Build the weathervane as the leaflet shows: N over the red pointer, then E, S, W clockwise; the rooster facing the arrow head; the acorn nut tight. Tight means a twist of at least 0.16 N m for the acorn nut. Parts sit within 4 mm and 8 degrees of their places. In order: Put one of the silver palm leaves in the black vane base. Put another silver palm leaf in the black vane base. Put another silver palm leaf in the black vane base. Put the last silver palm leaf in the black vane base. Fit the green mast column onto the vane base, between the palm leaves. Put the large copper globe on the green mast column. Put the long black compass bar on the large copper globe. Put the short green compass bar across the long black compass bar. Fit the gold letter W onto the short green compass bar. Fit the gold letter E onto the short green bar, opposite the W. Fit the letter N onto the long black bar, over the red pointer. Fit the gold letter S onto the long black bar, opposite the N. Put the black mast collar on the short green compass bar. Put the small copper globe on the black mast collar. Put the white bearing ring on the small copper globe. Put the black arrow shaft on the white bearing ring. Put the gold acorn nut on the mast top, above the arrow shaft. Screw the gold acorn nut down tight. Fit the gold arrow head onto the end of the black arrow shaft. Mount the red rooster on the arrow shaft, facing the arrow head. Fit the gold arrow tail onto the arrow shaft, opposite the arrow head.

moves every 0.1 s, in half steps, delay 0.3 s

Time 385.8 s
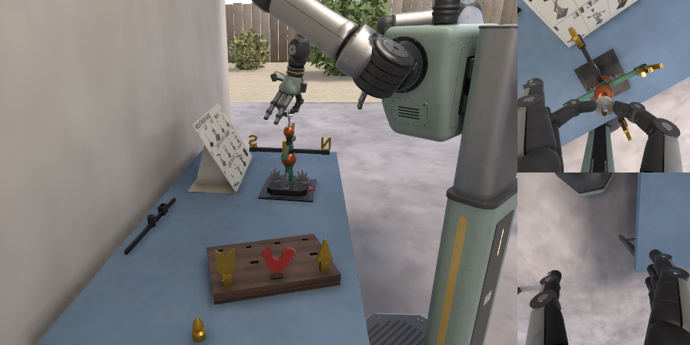C521 R621584649500600500401500516126t500425645i523574647m500574647r477574647e690499629 L523581591485598514569500572021t500521628i523410639m500483631r477411639e506483518

L501510498
L501510498i500501501
L499510496
L499510496t500499500
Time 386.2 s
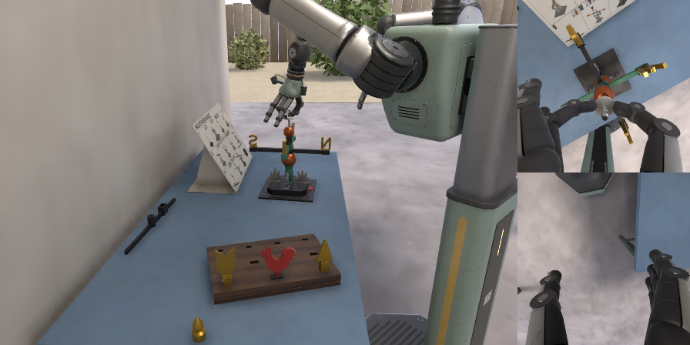C521 R621585649500600500401500516126t500425645i523574647m500574647r477574647e690499629 L523583591485598514569500572021t500521628i523410638m500483631r477411639e505485518

L499510497m500504498
L499510497
L501510498
L501510498
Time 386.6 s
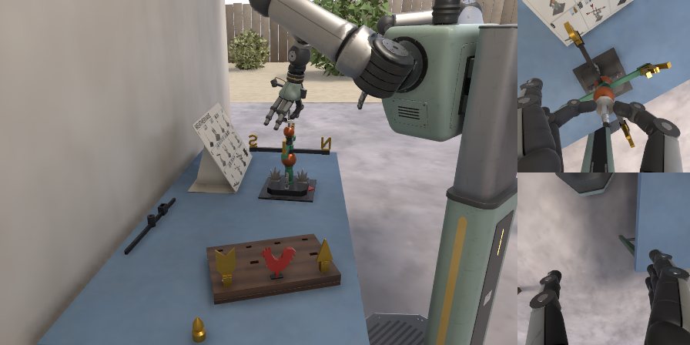C521 R621585649500600500401500516126t500425645i523574647m500574647r477574647e690499629 L523586591485598514569500572021t500522629i523410639m500483631r477411639e505486519

L501510498
L501510498
L501510498
L501508498
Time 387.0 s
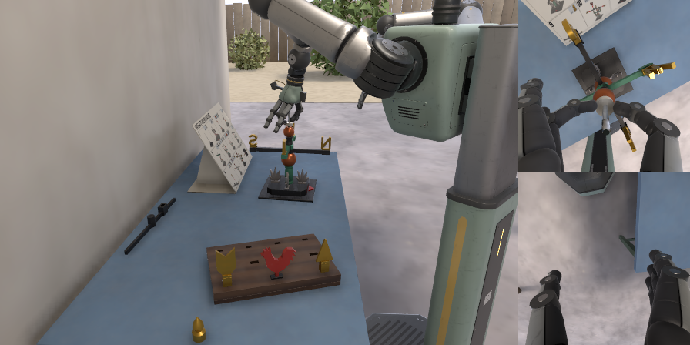C521 R621584649500600500401500516126t500425645i523574647m500574647r477574647e690499629 L523588591485598514569500572021t500522629i523410639m500483630r477411639e504487520

Lt500498500i500501500m500505498
L499498496t500498500i500503502m500506498r500502502
Li500505503m500507497r500504503
Li500505503m500506497r500505503
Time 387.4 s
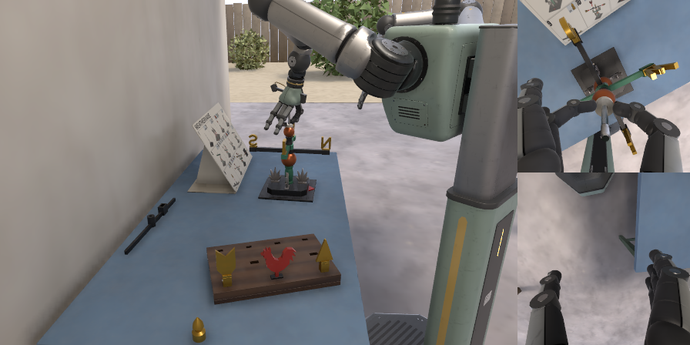C521 R621584649500600500401500516126t500425645i523574647m500574647r477574647e690499629 L523589591485598514569500572021t500521628i523410639m500483631r477411639e504488520

Lt500497499i500504502
hold
Li500502501r500502501
Lt500499502i500499500m500504500r500501500
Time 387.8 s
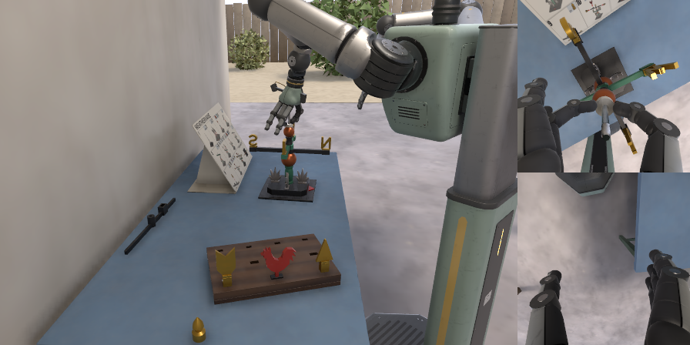C521 R621584649500600500401500516126t500425645i523574647m500574647r477574647e690499629 L523589591485598514569500572021t500522629i523416642m500483630r477416642e504488520

Lt500509510i500494497m500491510r500495497
Lt500530518i500488492m500468518r500488493
Lt500545515i500484489m500454515r500484489
Lt500544507m500458506r500487490
Li500492493r500491493
Lm500486498
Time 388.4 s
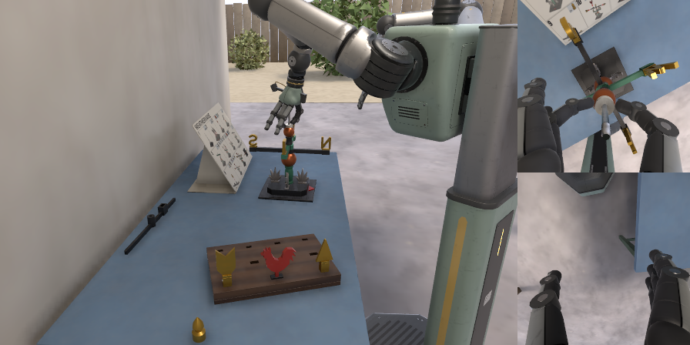C521 R621585649500600500401500516126t500425645i523574647m500574647r477574647e690499629 L523589591485598514569500572056t500538643i523408638m500464646r477408638e504488520

Lt500506498m500492498
Lt500503499m500495499
L499494497t500501499m500499499
L499486497
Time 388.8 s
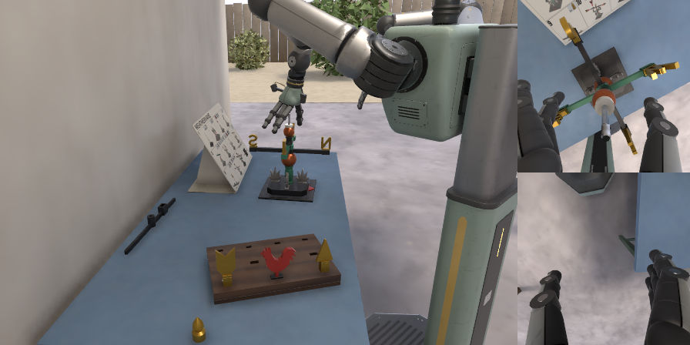C521 R621584649500600500401500516126t500425645i523574647m500574647r477574647e690499629 L523589591485598514569500572126t500574646i523398630m500429647r477397629e504488520

L499472496t500497500m500504500
L499458496t500497501m500506502r500501501
L501440496t500490503i500501502m500516504r500503502
L501422498t500498500i500499500m500502500r500501500
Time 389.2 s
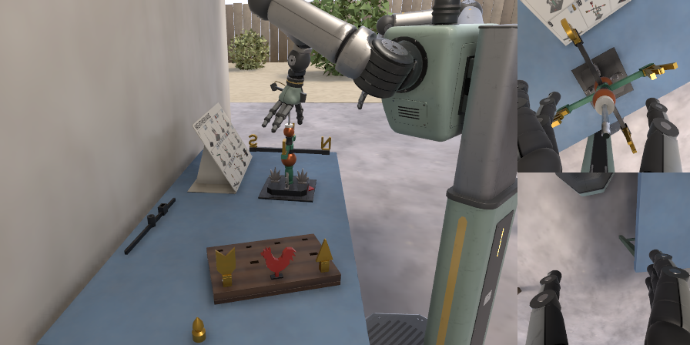C521 R621585649500600500401500516126t500425645i523574647m500574647r477574647e690499629 L523587591485598514569500572126t500575645i523398629m500427646r477397629e505486519

L492418491499498502500t500496499m500502498r500499499
L475428480501496504500t500495498m500501497
L454452465502494507500t500492499m500507499
L436482451504490508500t500490499m500504499e481490448
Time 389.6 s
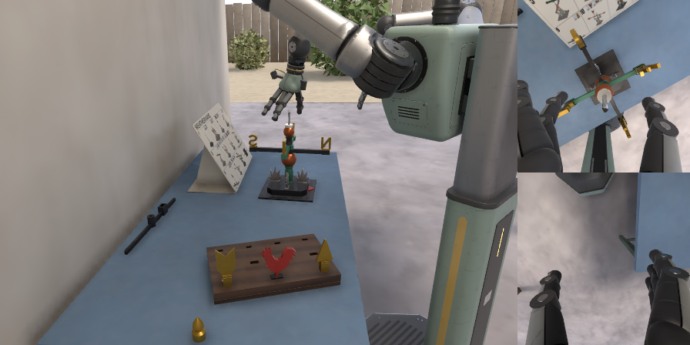C521 R621584649500600500401500516126t500425645i523574647m500574647r477574647e690499629 L523573591485598514569500572115t500569646i523397629m500437648r477399630e507479514

L427504446506488508500t500491500m500505500
L422510442505486510500t500492500m500505500
L425512443505488512500t500493500m500508500
L425512445505488512500t500493499m500506500
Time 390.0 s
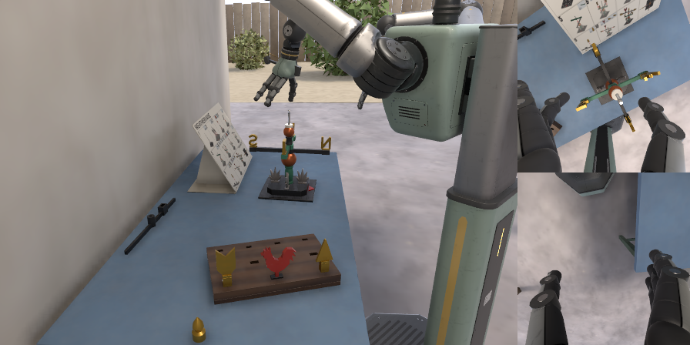C521 R621584649500600500401500516126t500425645i523574647m500574647r477574647e690499629 L512565583479597515565502576101t500560645i523397629m500442646r477397629e503477502

L427514446505488510500t500493499m500506500
L427518446505488510500t500493500m500506500e478518449
L429522446503488509500t500494500m500506500e483518455
L428528448503488509500t500493500m500506500e480526458
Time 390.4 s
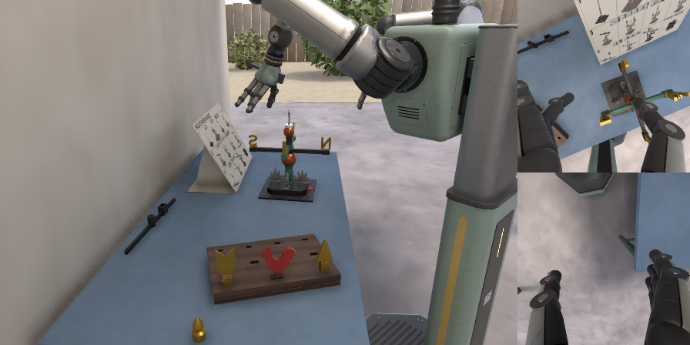C521 R621585649500600500401500516126t500425645i523574647m500574647r477574647e690499629 L494568571470594516557504582086t500552645i523397629m500449646r477397629e496480490

L427536450503488509500t500493500m500506500e479532460
L430538455504488508500m500505500
L430542455504488508500t500500501m500505500
L434544456502490507500t500498500
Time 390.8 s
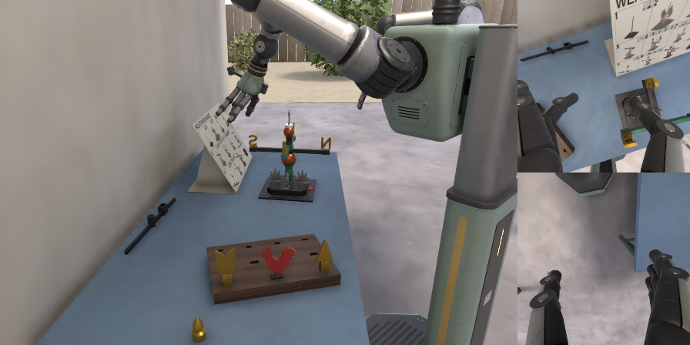C521 R621584649500600500401500516126t500425645i523574647m500574647r477574647e690499629 L480573562463592516550505586074t500546645i523397629m500455646r477397629e493484482

L436548455502490507500m500503500e480548469
L436550455502490507500t500491499i500502502m500512499r500503503e478564462
L434550456503490505500t500499500i500501500m500501500r500501500e482564463
L435548459505490506500t500497500m500501500e485560466
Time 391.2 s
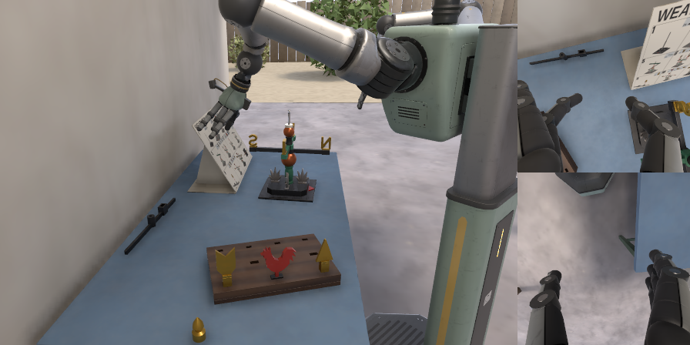C521 R621584649500600500401500516126t500425645i523574647m500574647r477574647e690499629 L463584551457589515542505591064t500542645i523397629m500461646r477397629e488495471

L435550459504490508500t500498500i500499499m500498501r500499499e487562467
L436550457502490507500r500498498e492558472
L436548457502490507500t500497500m500502500r500496497e495550475
L437546460502490507500t500497500i500498498m500506499r500497498e496546478
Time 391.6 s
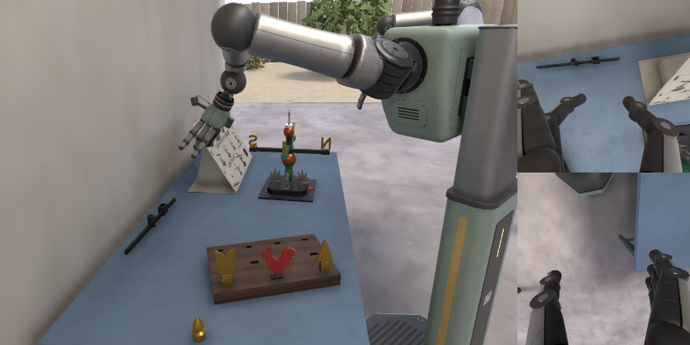C521 R621584649500600500401500516126t500425645i523574647m500574647r477574647e690499629 L448595542452587513534505594056t500539645i523401632m500465646r477401632e485509463

L437548460502490507500t500499500i500498498m500501500r500497497e500542481
L439552460502490507500t500497500m500504500r500499499
L438556464502490507500t500493499i500500499m500509499r500501501
L441558473503494505500t500499500i500497497m500501500r500498498
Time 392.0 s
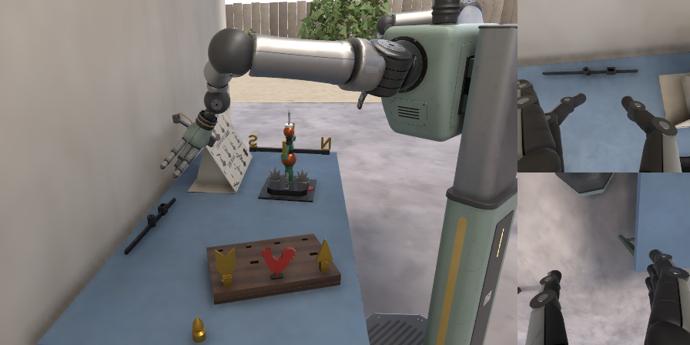C521 R621584649500600500401500517126t500425645i523574647m500574647r477574647e690499629 L434606533448585510527505596050t500536645i523400631m500468646r477398630e484519457

L444566478501496504500t500500501m500498500
L450564486501498503500t500502501i500496496e492534525
L458560493t500501500i500496496r500497497e496536528
L463554497
